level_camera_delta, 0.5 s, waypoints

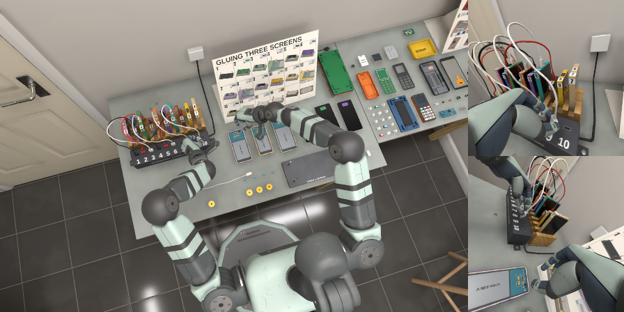R 56 1136 431, -8 98 -15, -85 1 52, 11, tips 12 23 104, 13 56 105, 5 36 62, -8 34 55. L -115 1134 376, 27 78 56, 90 0 -43, 5, tips 12 -26 105, 14 -49 106, 5 -38 53, -9 -37 47. Base. Camera 1253, 2 96 26, 100 -2 0

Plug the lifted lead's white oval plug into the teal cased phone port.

R484500496500500500501t500500500i500500500m500500501r500499500 L484500498500500500495t502489497i501510496m500500500r500500500 B499485500
